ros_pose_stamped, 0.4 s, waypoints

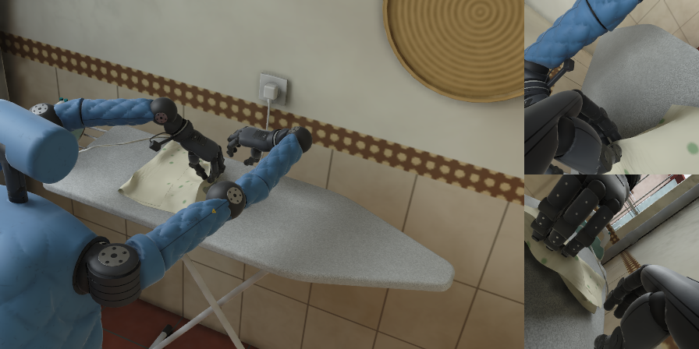R 750 -226 942, 26 43 -86, -6 90 43, 33, tips 17 22 123, 26 71 125, 6 71 125, -15 71 121. L 614 -192 943, 19 -1 -98, -20 98 -5, 0, tips 17 -42 121, 25 -58 124, 6 -59 124, -13 -55 121. Camera -645 -861 1930, 77 31 -56, 42 -91 7
right_pose: {position: {x: 0.7502, y: -0.2258, z: 0.9423}, orientation: {x: 0.001, y: 0.965, z: 0.223, w: 0.135}}
right_gripper: {position: 0.0325}
right_thumb: {thumb_x: 0.0169, thumb_y: 0.0222, thumb_z: 0.1235}
right_index: {index_x: 0.0257, index_y: 0.0711, index_z: 0.1249}
right_middle: {middle_x: 0.0056, middle_y: 0.0714, middle_z: 0.1249}
right_ring: {ring_x: -0.0148, ring_y: 0.0713, ring_z: 0.1210}
left_pose: {position: {x: 0.6136, y: -0.1919, z: 0.9428}, orientation: {x: -0.102, y: 0.990, z: -0.015, w: 0.095}}
left_gripper: {position: 0.0000}
left_thumb: {thumb_x: 0.0175, thumb_y: -0.0425, thumb_z: 0.1210}
left_index: {index_x: 0.0245, index_y: -0.0582, index_z: 0.1237}
left_middle: {middle_x: 0.0056, middle_y: -0.0586, middle_z: 0.1235}
left_ring: {ring_x: -0.0133, ring_y: -0.0553, ring_z: 0.1210}

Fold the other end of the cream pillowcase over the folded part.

right_pose: {position: {x: 0.7435, y: -0.1869, z: 0.9352}, orientation: {x: -0.004, y: 0.964, z: 0.234, w: 0.125}}
right_thumb: {thumb_x: 0.0171, thumb_y: 0.0222, thumb_z: 0.1242}
right_index: {index_x: 0.0253, index_y: 0.0712, index_z: 0.1249}
right_middle: {middle_x: 0.0056, middle_y: 0.0715, middle_z: 0.1249}
right_ring: {ring_x: -0.0143, ring_y: 0.0715, ring_z: 0.1210}
left_pose: {position: {x: 0.6136, y: -0.1921, z: 0.9426}, orientation: {x: -0.102, y: 0.990, z: -0.014, w: 0.095}}
left_gripper: {position: 0.0003}
left_thumb: {thumb_x: 0.0185, thumb_y: -0.0484, thumb_z: 0.1184}
left_index: {index_x: 0.0245, index_y: -0.0518, index_z: 0.1216}
left_middle: {middle_x: 0.0056, middle_y: -0.0560, middle_z: 0.1225}
left_ring: {ring_x: -0.0134, ring_y: -0.0552, ring_z: 0.1210}
